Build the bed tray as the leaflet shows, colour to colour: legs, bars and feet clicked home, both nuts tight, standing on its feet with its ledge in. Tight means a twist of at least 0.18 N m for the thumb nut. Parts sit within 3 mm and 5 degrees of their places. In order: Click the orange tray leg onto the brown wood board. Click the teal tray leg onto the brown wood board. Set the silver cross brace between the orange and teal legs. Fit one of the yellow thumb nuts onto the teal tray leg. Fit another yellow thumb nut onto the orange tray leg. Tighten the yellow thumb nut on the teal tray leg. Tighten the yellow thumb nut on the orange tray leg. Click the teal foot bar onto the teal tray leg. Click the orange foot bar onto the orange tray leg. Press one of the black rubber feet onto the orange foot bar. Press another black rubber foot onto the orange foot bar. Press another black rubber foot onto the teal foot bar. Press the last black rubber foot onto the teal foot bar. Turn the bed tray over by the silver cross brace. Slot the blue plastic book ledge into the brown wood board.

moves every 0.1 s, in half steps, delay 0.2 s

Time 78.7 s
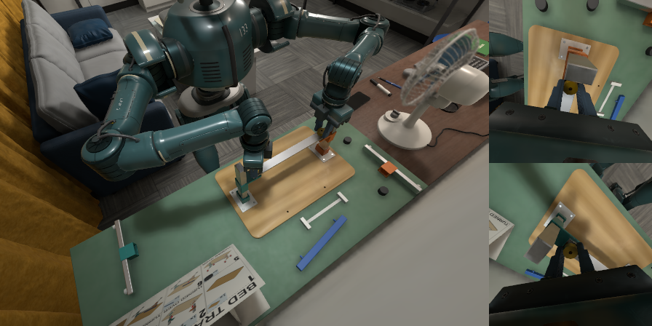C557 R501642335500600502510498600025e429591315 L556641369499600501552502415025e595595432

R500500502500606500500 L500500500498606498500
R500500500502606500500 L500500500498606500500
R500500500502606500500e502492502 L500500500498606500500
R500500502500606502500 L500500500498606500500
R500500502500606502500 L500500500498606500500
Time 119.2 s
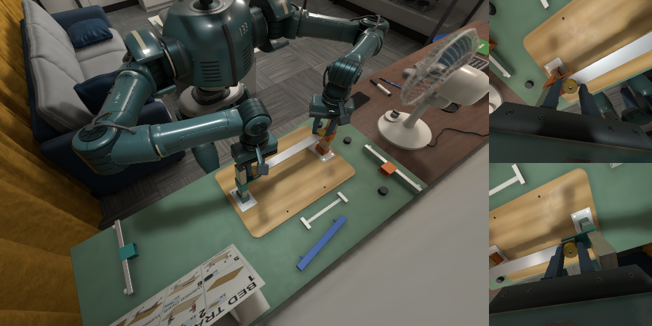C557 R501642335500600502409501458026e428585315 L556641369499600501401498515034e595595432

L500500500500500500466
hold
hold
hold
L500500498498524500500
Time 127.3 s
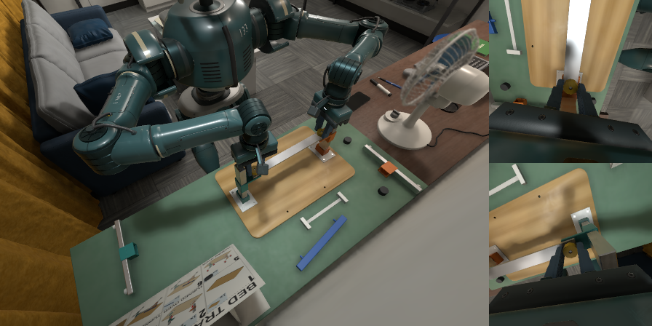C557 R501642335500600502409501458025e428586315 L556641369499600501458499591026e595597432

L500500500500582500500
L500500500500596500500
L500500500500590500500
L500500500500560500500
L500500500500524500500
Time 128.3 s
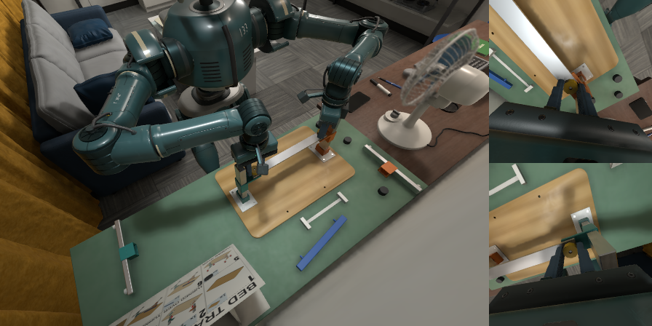C557 R501642335500600502409501458025e428586315 L556641369499600501530499595026e595597432

hold
R500494502 L500494500
R500458502 L500458500
R500418500e500484502 L500418500e499454494
R498400500e502454508 L498400502e495430495
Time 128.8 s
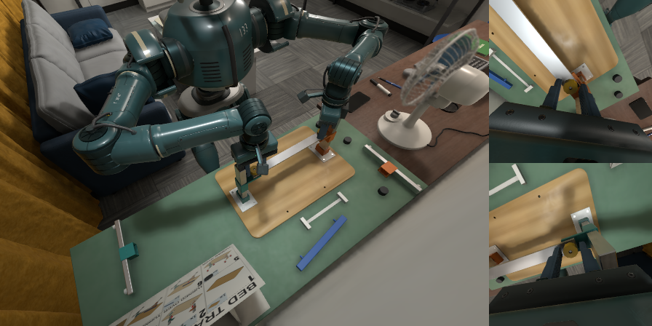C557 R501641335500600502409501458034e428584316 L556640369498600501530499595034e595595431

R498408502 L498406502e494428499
R500442502 L500444502e493454497
R496480499502502500528 L500482500e498484500
R474494485503516497500
R451490472505530495500
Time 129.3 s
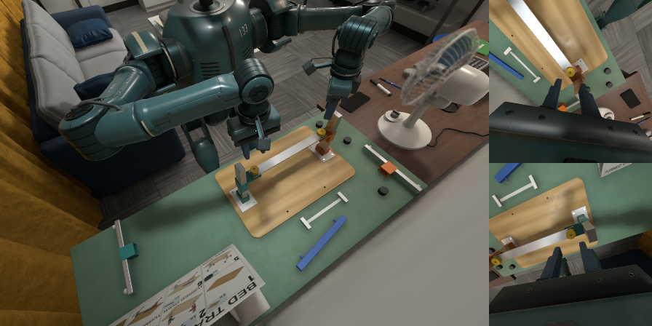C557 R501620335500600501409501459034e428575317 L556619369498600501530500595034e594582431

R437492467505534493500
R433498466505536493500
R428506463507536494500
R423512460507536494500
R418518457507536494500
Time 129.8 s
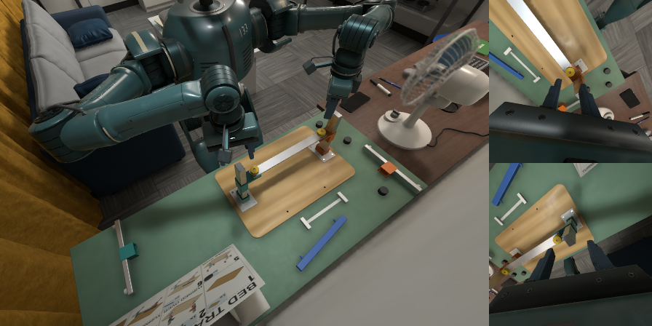C557 R486619327507600505401507486062e407579318 L556619369498600501530500595034e594582431

R414524454507536496500
R411528452507534496500
R411532452507534496500
R409534453509532496500
R412536454509532496500
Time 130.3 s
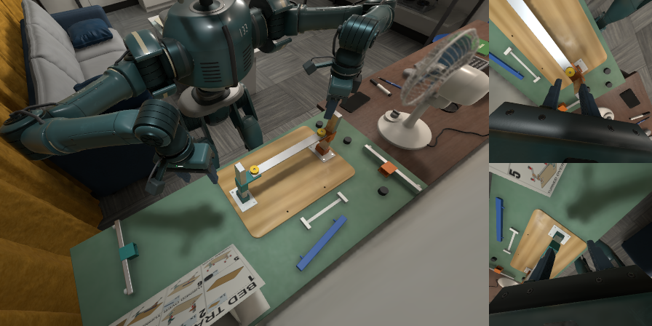C557 R461626314515598509404513524062e382587328 L556619369498600501530500595034e594582431

R414540456509532496500
R414544456510532498500
R416544455510530498500
R416546455510532498500
R416550457512534497500
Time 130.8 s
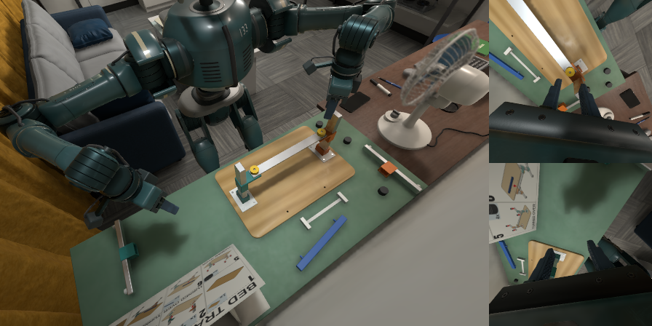C557 R440635303521597512414512550062e367592341 L556619369498600501530500595034e594582431

R421554460512532497500
R428554461512532497500
R430556463514534497500
R435560466514534499500
R441560468514532499500
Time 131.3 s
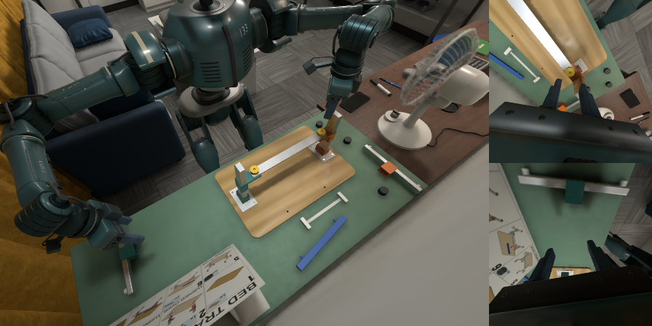C557 R418650291528595516434507575062e363594346 L556619369498600501530500595034e594582431

R460544478510524500500
R479524488504514499500
R491510496
hold
hold
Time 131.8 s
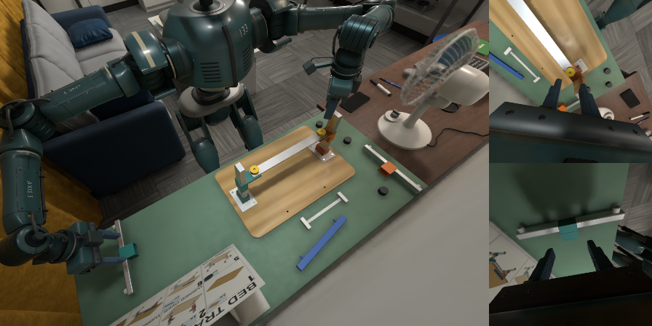C557 R406661285533593518453500588062e364595345 L556619369498600501530500595034e594582431

hold
hold
R507524503500502502500
R512548506
R512552506500502500500
R509544504
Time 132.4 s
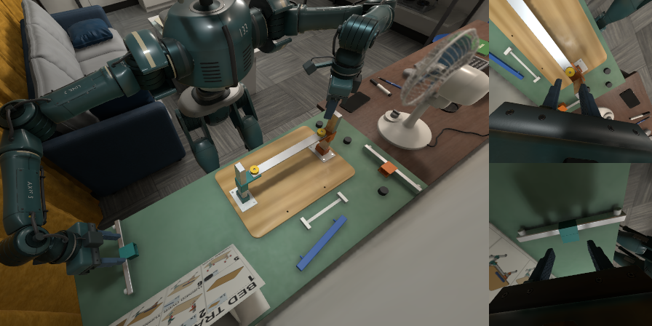C557 R407665286532593517453500588062e364596344 L556619369498600501530500595034e594582431

R509536504500502500500
R507530505
R504518501
hold
hold
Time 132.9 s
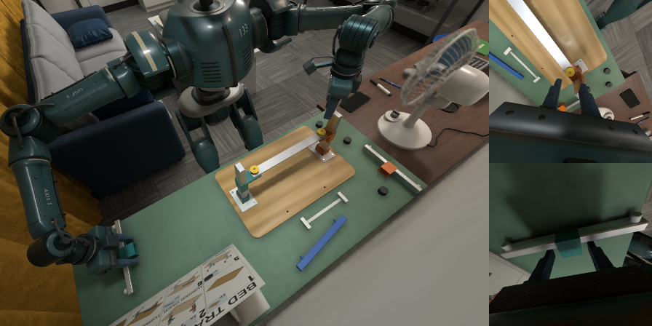C557 R409675287533593517454500589062e366597342 L556619369498600501530500595034e594582431

R498498500500500500460
R500498500500500500460
R500500500500500500460
R500500500500500500460
R500500500500500500461
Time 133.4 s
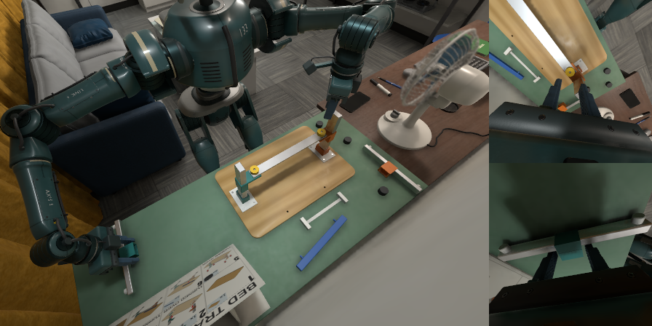C557 R409675287533593517454500589044e366597342 L556619369498600501530500595034e594582431

hold
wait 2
R500466500
R503436503498496498500
R514434509496484493500
R525452513495474489500
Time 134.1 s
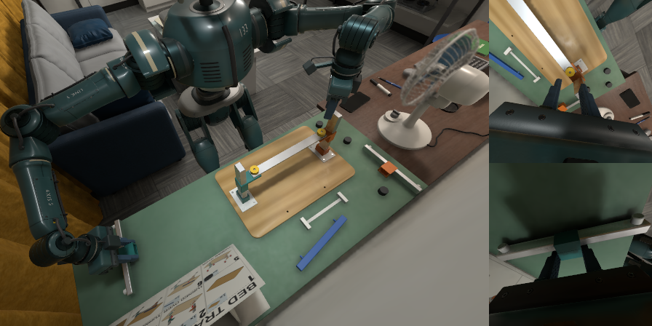C557 R409671287533593517454500589038e364596344 L556619369498600501530500595034e594582431

R532468515493468487500
R535476517491466486500
R533480517490466484500
R533482517492468483500
R533482517490468484500
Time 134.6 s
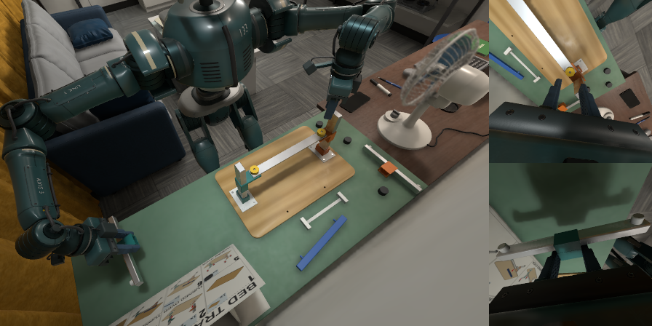C557 R417660291538590520433512573038e363595345 L556619369498600501530500595034e594582431

R533480517490466484500
R533480517490468484500
R535482517488468484500
R535482517488468484500
R535480519488468482500
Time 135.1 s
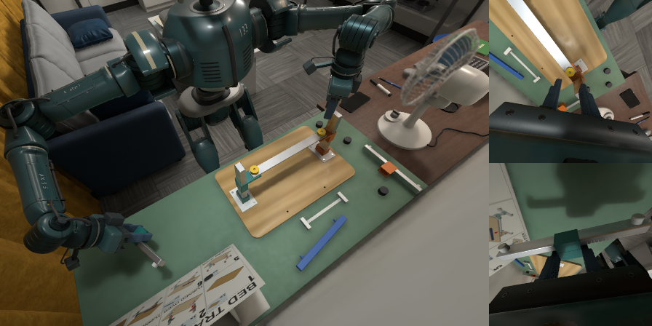C557 R426655295545586525417529548038e364595345 L556619369498600501530500595034e594582431

R533480517488470482500
R533480517488470482500
R533482517487470480500
R535480517485470481500
R533480517485472481500
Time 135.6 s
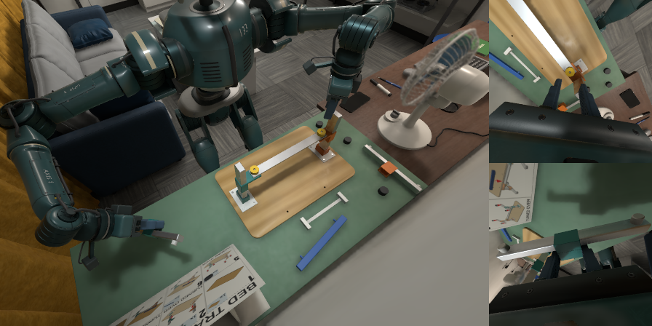C557 R435650300551581529414548518038e364595344 L556619369498600501530500595034e594582431

R533480517485472481500
R533482517485472481500
R533480517485470481500
R533480517483472481500
R533480517483474479500
